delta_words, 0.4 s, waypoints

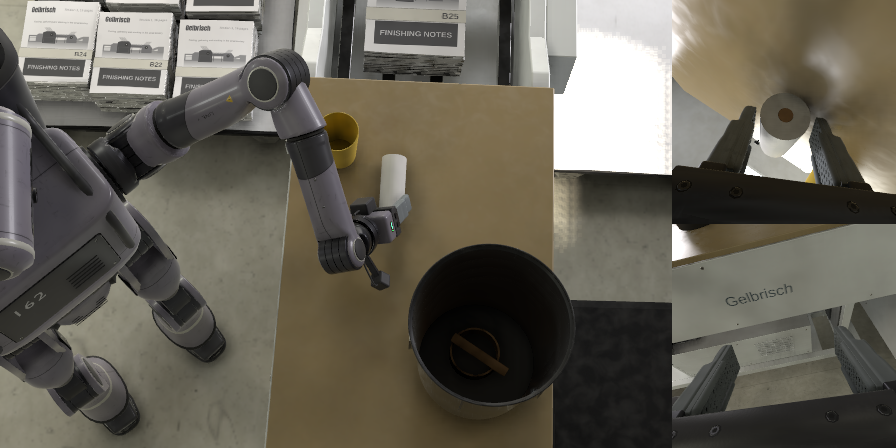R -674 1666 133, 87 47 -11, -12 0 -99, 94. L 17 1725 624, 36 69 62, -91 42 7, 54. Camera 2827, -4 94 32, 100 4 0

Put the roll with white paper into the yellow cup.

R right 1 tipaway 0 L right 1 down 4 away 2 tipaway 0 close 40
